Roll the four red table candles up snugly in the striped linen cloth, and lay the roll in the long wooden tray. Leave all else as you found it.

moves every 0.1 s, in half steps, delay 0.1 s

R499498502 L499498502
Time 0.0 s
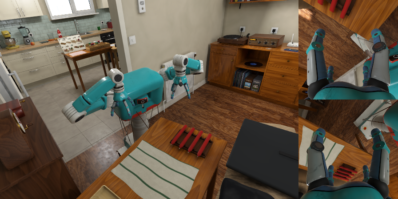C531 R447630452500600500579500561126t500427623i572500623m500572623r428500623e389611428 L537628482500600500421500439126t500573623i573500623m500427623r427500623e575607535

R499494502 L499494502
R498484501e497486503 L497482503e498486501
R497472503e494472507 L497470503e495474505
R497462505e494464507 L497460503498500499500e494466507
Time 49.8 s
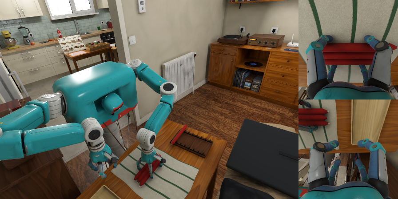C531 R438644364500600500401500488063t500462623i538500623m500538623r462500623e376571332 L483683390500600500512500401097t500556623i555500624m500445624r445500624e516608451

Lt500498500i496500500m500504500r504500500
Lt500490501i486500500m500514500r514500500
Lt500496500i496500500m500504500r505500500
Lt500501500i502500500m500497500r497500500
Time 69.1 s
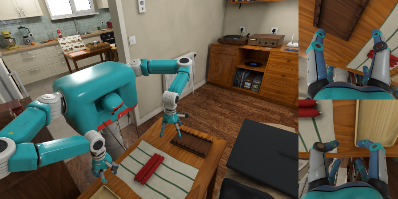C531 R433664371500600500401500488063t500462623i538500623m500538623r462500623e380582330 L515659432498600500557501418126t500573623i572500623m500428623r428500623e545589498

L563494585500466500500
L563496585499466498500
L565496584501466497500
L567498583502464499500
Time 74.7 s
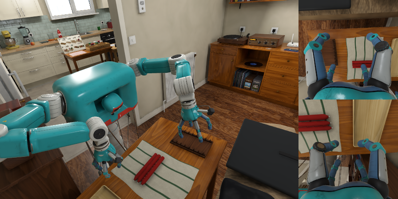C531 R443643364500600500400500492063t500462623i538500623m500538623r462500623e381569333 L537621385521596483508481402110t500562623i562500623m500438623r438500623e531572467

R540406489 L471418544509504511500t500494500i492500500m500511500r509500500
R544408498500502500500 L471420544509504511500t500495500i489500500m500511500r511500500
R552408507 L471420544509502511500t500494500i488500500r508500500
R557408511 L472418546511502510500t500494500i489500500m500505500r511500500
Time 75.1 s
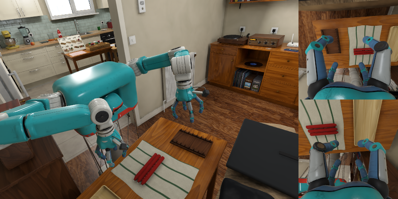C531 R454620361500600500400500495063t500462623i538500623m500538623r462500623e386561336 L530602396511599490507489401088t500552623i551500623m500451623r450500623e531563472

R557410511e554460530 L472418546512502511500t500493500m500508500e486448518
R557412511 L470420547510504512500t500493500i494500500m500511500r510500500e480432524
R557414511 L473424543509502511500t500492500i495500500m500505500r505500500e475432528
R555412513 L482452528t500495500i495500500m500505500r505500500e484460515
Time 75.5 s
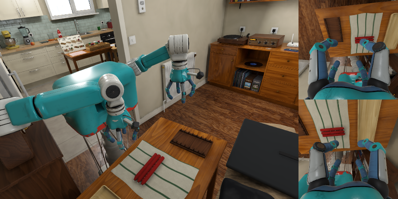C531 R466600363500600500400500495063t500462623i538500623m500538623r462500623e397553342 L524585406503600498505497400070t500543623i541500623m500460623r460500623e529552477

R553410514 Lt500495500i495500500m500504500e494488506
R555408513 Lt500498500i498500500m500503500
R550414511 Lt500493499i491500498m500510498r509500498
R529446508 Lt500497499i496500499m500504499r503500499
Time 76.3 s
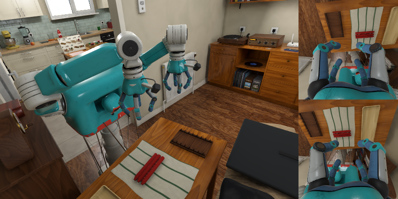C531 R483575366500600500400500495063t500462623i538500623m500538623r462500623e415544357 L522579409500600500505500400054t500535623i533500623m500467623r467500623e526546479

R498496504 B495500494
B488500484
B480500472
R493494504 L492494503500502500500 B471500462
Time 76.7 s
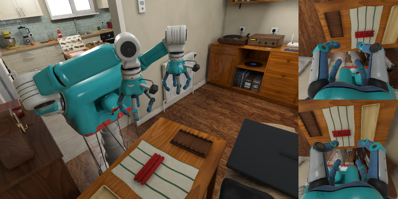C531 R481575366500600500400500496063t500462623i538500623m500538623r462500623e411544359 L521579409500600500504500400056t500535623i534500623m500466623r466500623e525546479

R494496502 B463500450
B456499438
B451498428
L498496501 B446498416
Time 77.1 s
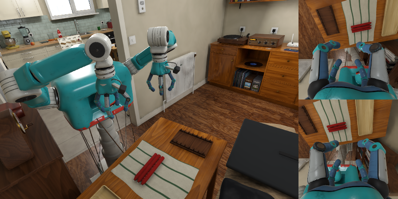C531 R457575372500600500400500508063t500462623i538500623m500538623r462500623e388544372 L502579410500600500491500400056t500535623i534500623m500466623r466500623e515546478

R499498501 B443498405
R494498500500502500500 B441497399
B440496396
B440495396
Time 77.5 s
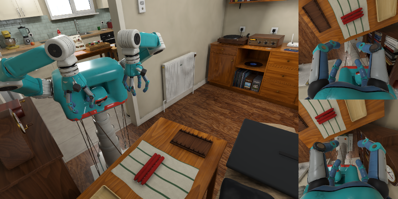C531 R423575384500600500404500528063t500462623i538500623m500538623r462500623e355544397 L474579413500600500472500404056t500535623i534500623m500466623r466500623e500547477

L499496502 B443493399
B446491402
B451490406
B458488413
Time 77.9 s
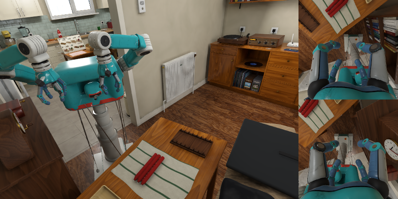C531 R388575405500600500412500548063t500462623i538500623m500538623r462500623e325544431 L444579421500600500452500412056t500535623i534500623m500466623r466500623e484547478

B464487422
R503498497 L503500499 B471486431
B479485441
L503498499 B487483452
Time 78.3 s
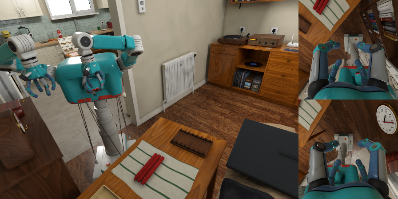C531 R368575421500600500421500561063t500462623i538500623m500538623r462500623e309544457 L425579429500600500440500420056t500535623i534500623m500466623r466500623e473547479

L503498497
R501498498
R500498498500498500500
L505496503
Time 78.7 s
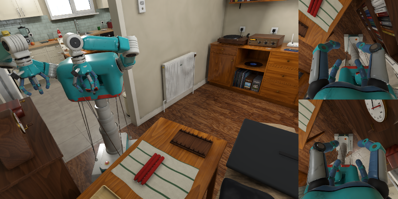C531 R358575425500600500426500567063t500462623i538500623m500538623r462500623e303544466 L416579428500600500433500426056t500535623i534500623m500466623r466500623e468547475

hold
R499496504
hold
hold
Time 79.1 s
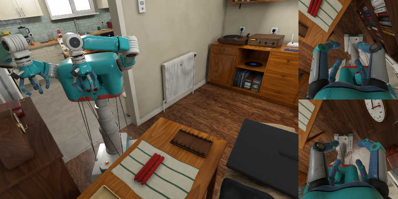C531 R358574426500600500425500567063t500462623i538500623m500538623r462500623e303544466 L417578429500600500433500426056t500535623i534500623m500466623r466500623e468546474

hold
hold
B500500500
B500500503
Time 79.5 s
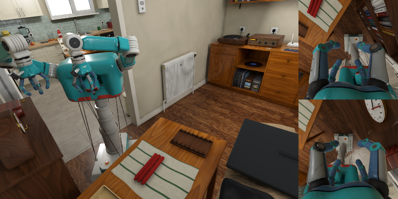C531 R358575425500600500426500567063t500462623i538500623m500538623r462500623e303544466 L416579429500600500433500426056t500535623i534500623m500466623r466500623e468546474

B501500508
B502500515
B502500521
B502501526
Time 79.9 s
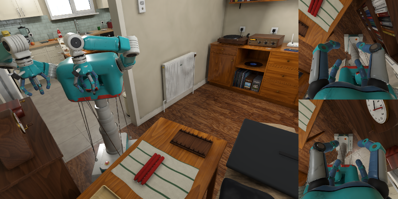C531 R360575425500600500424500565063t500462623i538500623m500538623r462500623e304544465 L418579429500600500434500425056t500535623i534500623m500466623r466500623e469546476

R501496502 B503502530
L501498502 B503503535
B503505540
B504506544
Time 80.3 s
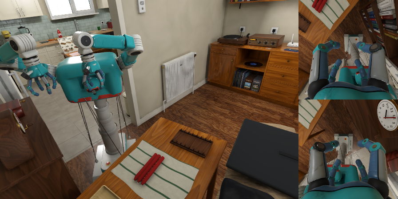C531 R371575422500600500419500558063t500462623i538500623m500538623r462500623e311544457 L428579432500600500441500419056t500535623i534500623m500466623r466500623e474547483

R501498503 B505508548
B504510550
B505512552
L501496503 B505514556
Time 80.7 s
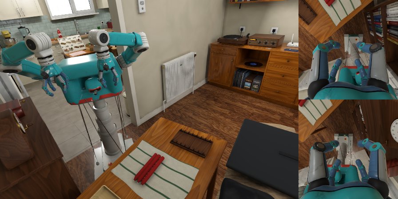C531 R389575420500600500411500545063t500462623i538500623m500538623r462500623e325544445 L444579439500600500455500411056t500535623i534500623m500466623r466500623e482547497

B504516554
B504519555
B503521559
B503524556
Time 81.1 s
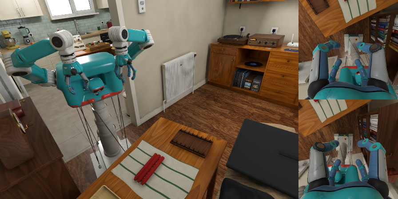C531 R414575421500600500403500525063t500462623i538500623m500538623r462500623e346544432 L464579451500600500475500403056t500535623i534500623m500466623r466500623e489547516

R500496500 B503527559
B503530560
R501498502 B503534560
L500496503 B504537560
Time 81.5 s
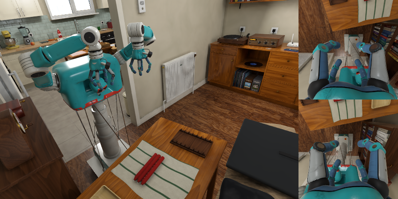C531 R441575428500600500400500501063t500462623i538500623m500538623r462500623e373544423 L482579469500600500499500400056t500535623i534500623m500466623r466500623e491547538

B505540560
B505544561
B507547561
B509550560
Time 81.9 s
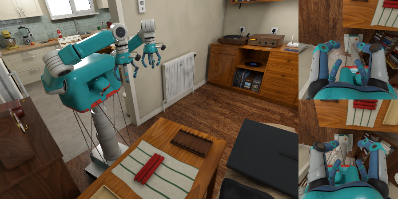C531 R464575441500600500402500479063t500462623i538500623m500538623r462500623e402544420 L495579490500600500521500402056t500535623i534500623m500466623r466500623e487547562

B512553561
R502498501 L502498501 B513555562
B513557560
B513560557
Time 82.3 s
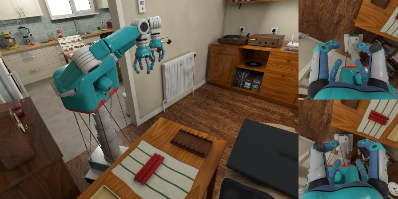C531 R489575463500600500412500452063t500462623i538500623m500538623r462500623e431544425 L505579519500600500547500412056t500535623i534500623m500466623r466500623e479547584

B513562555
B512565554
B511567551
B511570548
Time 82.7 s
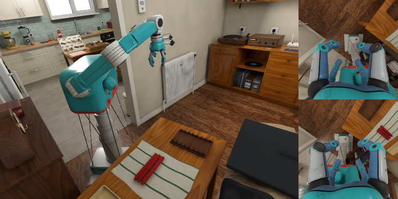C531 R506575487500600500426500433063t500462623i538500623m500538623r462500623e460544436 L509579545500600500567500426056t500535623i534500623m500466623r466500623e468547601

B510572545
B509574542
B508577538
R498496499 B508579534
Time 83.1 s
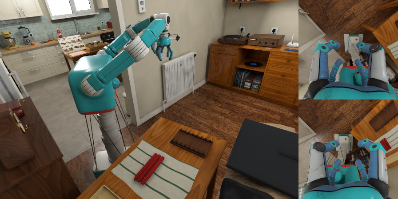C531 R517575510500600500441500419063t500462623i538500623m500538623r462500623e482544451 L508579567500600500581500441056t500535623i534500623m500466623r466500623e457547614

B507581530
B506583526
B505585520
B504586516
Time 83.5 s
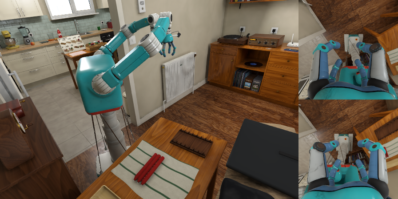C531 R523575529500600500455500411063t500462623i538500623m500538623r462500623e497544465 L504579584500600500589500455056t500535623i534500623m500466623r466500623e446547622

B503588511
R497496498 L498496499 B502589506
B501591501
B500592496
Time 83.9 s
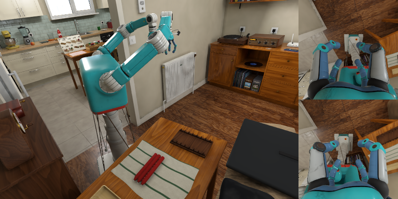C531 R525575542500600500464500407063t500462623i538500623m500538623r462500623e506544475 L501579595500600500593500464056t500535623i534500623m500466623r466500623e439547626

B500593490
B499594485
hold
hold
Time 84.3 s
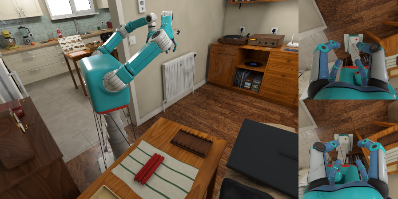C531 R526575546500600500467500406063t500462623i538500623m500538623r462500623e509544478 L501579598500600500594500467056t500535623i534500623m500466623r466500623e438546628

hold
hold
hold
hold
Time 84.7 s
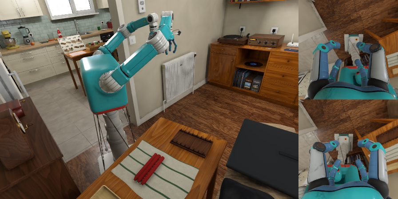C531 R525575542500600500464500407063t500462623i538500623m500538623r462500623e507544476 L501579595500600500593500464056t500535623i534500623m500466623r466500623e440547627

hold
L497494490
hold
hold
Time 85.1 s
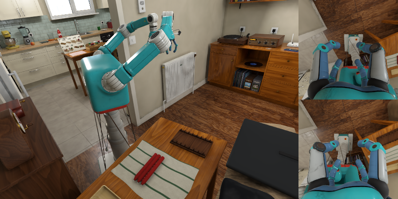C531 R527575540500600500461500408063t500462623i538500623m500538623r462500623e506544474 L504579593500600500592500461056t500535623i534500623m500466623r466500623e444547627

R497496505 L499500506 B503500506
B505500516
R506498494 B505500536
R505502503 L499498502 B501501558
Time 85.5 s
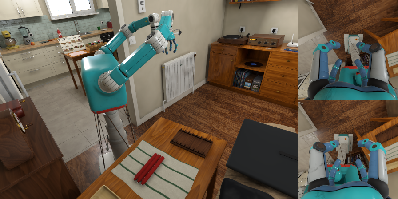C531 R526574537501600500459500409063t500462623i538500623m500538623r462500623e507543473 L505579591500600500591500459056t500535623i534500623m500466623r466500623e446547627

B503505552
L495494496 B503508553
B504510553
B504511551
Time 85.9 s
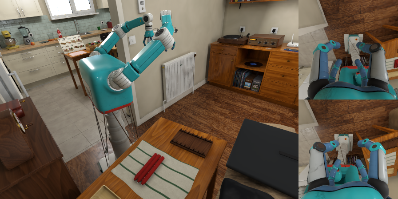C531 R525574558500600500477500403063t500462623i538500623m500538623r462500623e516544492 L494579607500600500597500476056t500535623i534500623m500466623r466500623e428547631

B503514537
B501516522
B500517507
R498496494 L500496494 B503518502
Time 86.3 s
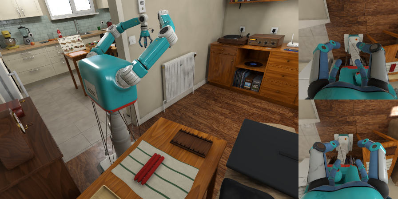C531 R522575575500600500491500400063t500462623i538500623m500538623r462500623e522544506 L485579619500600500600500491056t500535623i534500623m500466623r466500623e417547633

L499496498 B511518502
R500500503 B520518494
B528518484
B536517480
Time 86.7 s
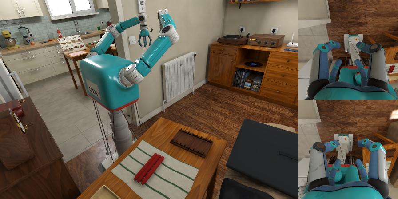C531 R524574582500600500495500400063t500462623i538500623m500538623r462500623e527544513 L484579625500600500600500494056t500535623i534500623m500466623r466500623e417547636

B544516479
B551515478
B556514478
B561513478
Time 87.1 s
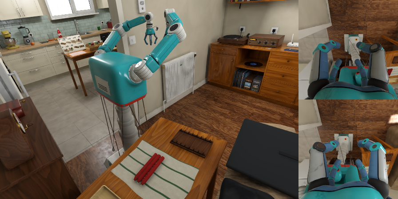C531 R535574593500600500495500400063t500462623i538500623m500538623r462500623e541544526 L496579636500600500600500495056t500535623i534500623m500466623r466500623e430547649

B565512478
R499496498 L499496498 B568511478
B570510478
B569508477
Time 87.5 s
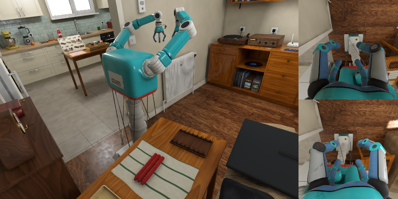C531 R559575614500600500495500400063t500462623i538500623m500538623r462500623e562544546 L519579657500600500600500495056t500535623i534500623m500466623r466500623e451547668

B568507477
B567506477
B564505477
B559504477
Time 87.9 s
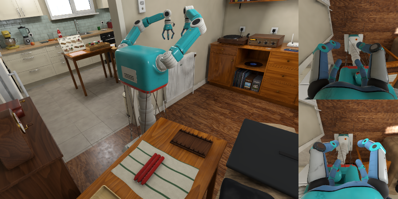C531 R578574632500600500496500400063t500462623i538500623m500538623r462500623e584544566 L539579675500600500600500495056t500535623i534500623m500466623r466500623e473547688

B553503478
B547502480
B541502481
B533501483
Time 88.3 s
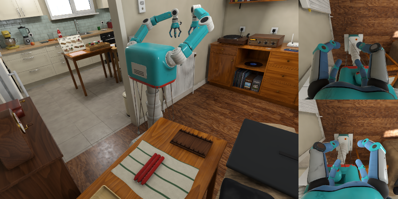C531 R599575650500600500495500400063t500462623i538500623m500538623r462500623e602544581 L560579693500600500600500494056t500535623i534500623m500466623r466500623e492547704

B525501484
B516501486
B508501488
B504500491
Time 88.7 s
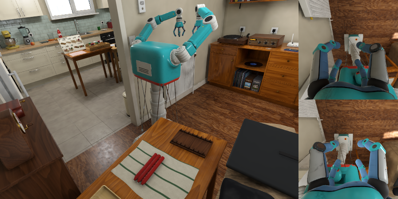C531 R609575656500600500493500400063t500462623i538500623m500538623r462500623e610544587 L570579700500600500600500492056t500535623i534500623m500466623r466500623e502547712

B505500490
B509499485
B514499477
R502498499 B519498469
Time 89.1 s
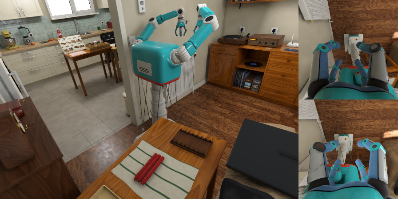C531 R612574655500600500490500400063t500462623i538500623m500538623r462500623e611544586 L575579700500600500599500490056t500535623i534500623m500466623r466500623e507547714

L500498497 B523497463
B528495459
R501498499 B533493457
L503498500 B537492457
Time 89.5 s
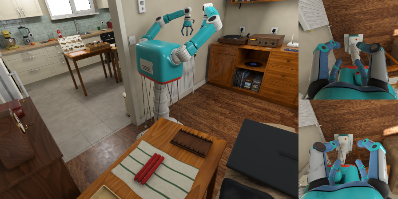C531 R625574649500600500479500402063t500462623i538500623m500538623r462500623e617544580 L593579697500600500598500478056t500535623i534500623m500466623r466500623e528547720

R501498498 B540491460
B543489462
B547487459
B550486454
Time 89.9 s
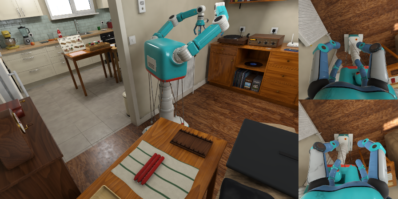C531 R645574636500600500461500408063t500462623i538500623m500538623r462500623e625544570 L623579690500600500592500460056t500535623i534500623m500466623r466500623e564547724

B553484449
B556482448
L501496498 B559480446
R501498498 B562478443
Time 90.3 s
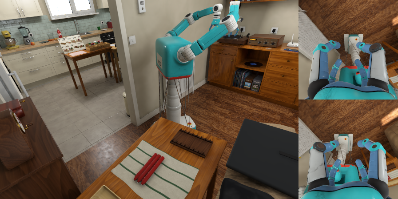C531 R665575621500600500444500417063t500462623i538500623m500538623r462500623e634544559 L654579678500600500583500444056t500535623i534500623m500466623r466500623e607547722

B563476441
L500498498500502500500 B564475440
B564473440
B564471440
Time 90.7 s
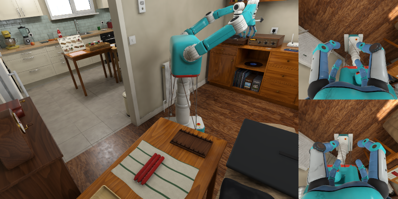C531 R690575593500600500424500435063t500462623i538500623m500538623r462500623e642544543 L694579651500600500564500423056t500535623i534500623m500466623r466500623e655547708

R498498498500502500500 B564469441
R498496498 L498496498 B563467441
B561465442
R498496498 B560463445
